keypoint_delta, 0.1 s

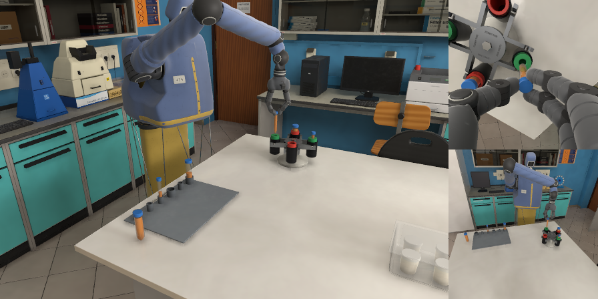R 256 494 1709, -4 100 0, -100 -4 -8, 5, tips 0 -15 175, 15 13 178, -15 11 177. Base. Camera 1666, -1 38 93, 100 2 0

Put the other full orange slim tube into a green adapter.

R500502499494500497504500498t500521490i500480491m500484492 B500500500
